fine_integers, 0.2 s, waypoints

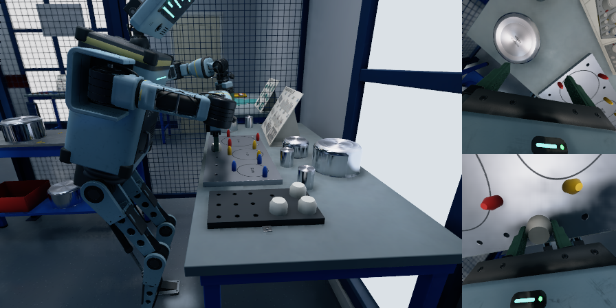R 347 94 38, 1 0 -100, -1 -100 0, 48. L 410 464 188, 14 10 -99, 57 -82 0, 110. Base. Camera 361 -1017 406, 4 94 -34, 100 -5 -1
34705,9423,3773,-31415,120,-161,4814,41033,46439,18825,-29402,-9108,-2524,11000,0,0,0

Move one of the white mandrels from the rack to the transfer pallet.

34684,9418,3697,-31416,119,-161,6614,41076,46436,18821,-29403,-9107,-2520,11000,0,-1,0
